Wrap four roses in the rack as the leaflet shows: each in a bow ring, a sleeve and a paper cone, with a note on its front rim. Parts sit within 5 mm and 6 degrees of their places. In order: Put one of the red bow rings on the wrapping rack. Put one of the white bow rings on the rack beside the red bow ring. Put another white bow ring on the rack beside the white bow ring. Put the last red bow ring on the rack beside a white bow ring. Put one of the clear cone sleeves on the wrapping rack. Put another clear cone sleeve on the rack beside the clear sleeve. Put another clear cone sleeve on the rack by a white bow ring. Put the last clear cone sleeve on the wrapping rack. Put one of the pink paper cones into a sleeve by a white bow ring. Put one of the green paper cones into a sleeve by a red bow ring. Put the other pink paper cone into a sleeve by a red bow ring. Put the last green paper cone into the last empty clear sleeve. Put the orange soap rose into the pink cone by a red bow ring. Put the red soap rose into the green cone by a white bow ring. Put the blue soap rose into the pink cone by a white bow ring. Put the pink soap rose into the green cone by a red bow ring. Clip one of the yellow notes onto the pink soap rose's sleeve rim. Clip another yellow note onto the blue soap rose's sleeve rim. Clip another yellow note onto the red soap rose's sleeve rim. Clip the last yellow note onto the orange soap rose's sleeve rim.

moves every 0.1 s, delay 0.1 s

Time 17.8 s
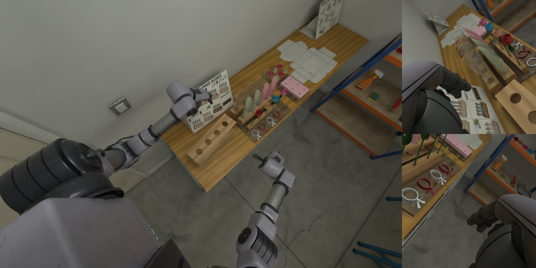C568 R593720299500600500576500565096t515488623i526605624m505606625r484606622l460602603e540640215 L499670354500600500425500434096t515512623i526395624m505394625r484394622l460398603e425649287 E549568

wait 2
R501501498500501500500
R503502496501502499500
R506504492501504499500
R509506489501505498500
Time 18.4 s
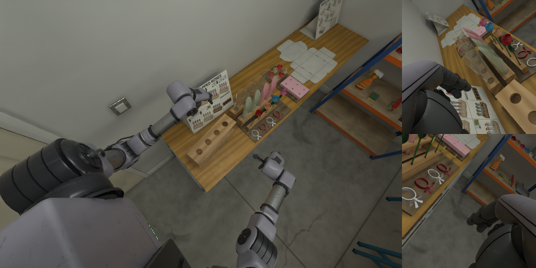C568 R594721297501600501578498563096t515488623i526605624m505606625r484606622l460602603e540640214 L499670354500600500425500434096t515512623i526395624m505394625r484394622l460398603e425649287 E549568

R511507486502507498500
R512508483503508497500
R514509480503509496500
R516510478504510496500
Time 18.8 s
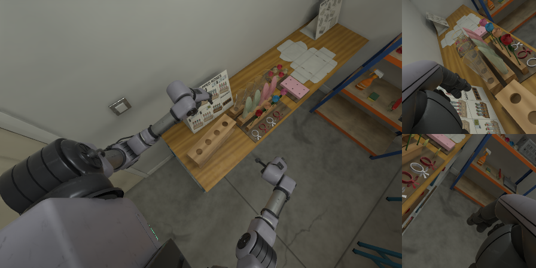C568 R599724291505600504583494555096t515488623i526605624m505606625r484606622l460602603e540642211 L499670354500600500425500434096t515512623i526395624m505394625r484394622l460398603e425649287 E549568

R518510475505510495500
R519510471505511495500
R519510468507511494500
R519509466508511494500
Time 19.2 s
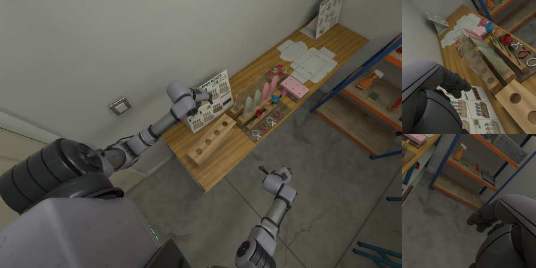C568 R607728280513599510590484540096t515488623i526605624m505606625r484606622l460602603e539645205 L499670354500600500425500434096t515512623i526395624m505394625r484394622l460398603e425649287 E549568

R519508464508510494500
R519507463509509493500
R518506461511509493500
R516506458512508494500
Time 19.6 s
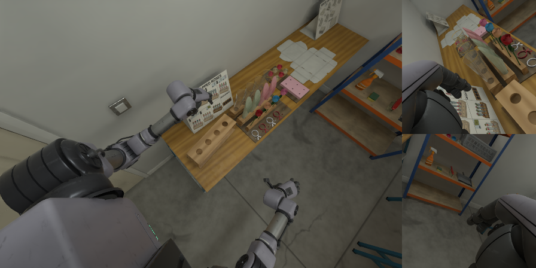C568 R615731265524595521593471524096t515488623i526605624m505606625r484606622l460602603e538649195 L499670354500600500425500434096t515512623i526395624m505394625r484394622l460398603e425649287 E549568

R515504457512506494500
R513502457512504495500
R510501455513502497500
R507501453513501498500
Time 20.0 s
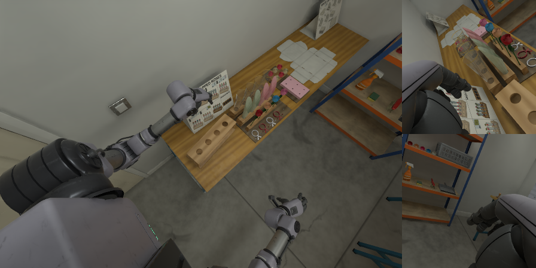C568 R622732247533588535592461510096t515488623i526605624m505606625r484606622l460602603e536652182 L499670355500600500425500434096t515512623i526395624m505394625r484394622l460398603e425649287 E549568

R504500452512499500500
R500500452512498502500
R498500450511497504500
R495500451509497507500
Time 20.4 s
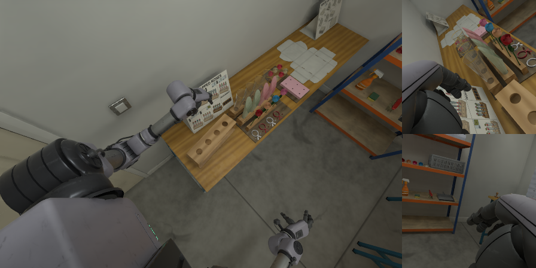C568 R623732227531580551592461505096t515488623i526605624m505606625r484606622l460602603e534652166 L499670354500600500425500434096t515512623i526395624m505394625r484394622l460398603e424649287 E549568

R493499447508496510500e496492458
R491499446506496512500e495490459
R489499446504497514500e496488460
R488499445502498516500
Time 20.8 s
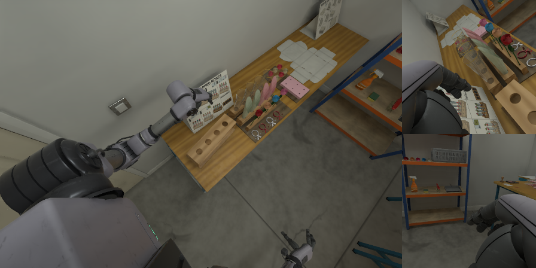C568 R619732204515578560597476508096t515488623i526605624m505606625r484606622l460602603e532649149 L499670355500600500425500434096t515512623i526395624m505394625r484394622l460398603e425649287 E549568

R488498445500500517500
R487496444498501518500
R488495445496503519500
R489494445493505519500
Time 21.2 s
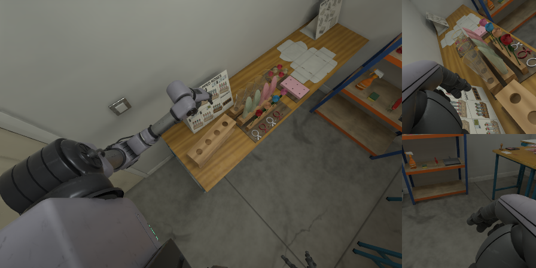C568 R613731177492581558600505508096t515488623i526605624m505606625r484606622l460602603e532640128 L499670354500600500425500434096t515512623i526395624m505394625r484394622l460398603e425649287 E549568

R490492446491507518500
R492490449490509516500
R494488451489510514500
R496487454488511512500
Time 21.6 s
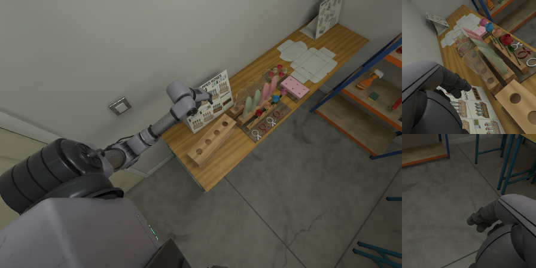C568 R609727157479585549596526495096t515488623i526605624m505606625r484606622l460602603e532632117 L499670354500600500425500434096t515512623i526395624m505394625r484394622l460398603e425649287 E549568

R498486456487512510500
R500484460487513508500
R502483464487513505500
R504482467487513503500
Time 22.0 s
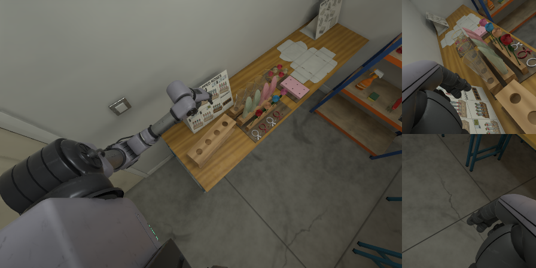C568 R608721138475590537589536472096t515488623i526605624m505606625r484606622l460602603e535620108 L499670354500600500425500434096t515512623i526395624m505394625r484394622l460398603e425649287 E549568

R505482471488512501500
R506482474488512499500
R507482478489511497500
R508483483491510495500
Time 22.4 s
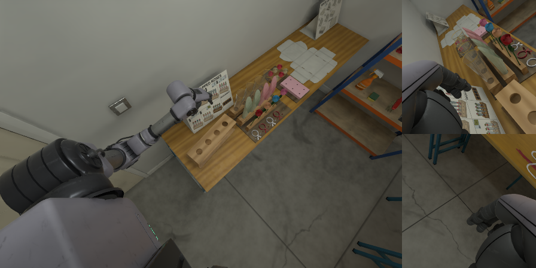C568 R611713126481595524582529451096t515488623i526605624m505606625r484606622l460602603e539610102 L499670354500600500425500434096t515512623i526395624m505394625r484394622l460398603e425649287 E549568

R509483485492509494500
R508484489493507494500
R507484491494506494500
R507486494495506494500
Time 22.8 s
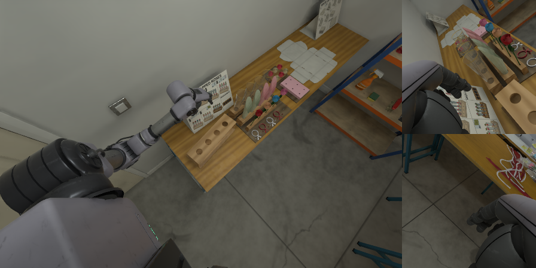C568 R615706119492599514577515438096t515488623i526605624m505606625r484606622l460602603e543602099 L499670354500600500425500434096t515512623i526395624m505394625r484394622l460398603e425649287 E549568

R507487496496505494500
R506489498497504494500
R505491498497503495500
R504493499498502496500
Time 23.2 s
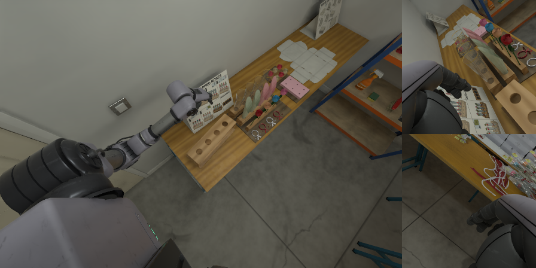C568 R618701117502600508573505432096t515488623i526605624m505606625r484606622l460602603e546597099 L499670354500600500425500434096t515512623i526395624m505394625r484394622l460398603e425649287 E549568

R504494499499502497500
R503495500499501497500
R501497500
hold
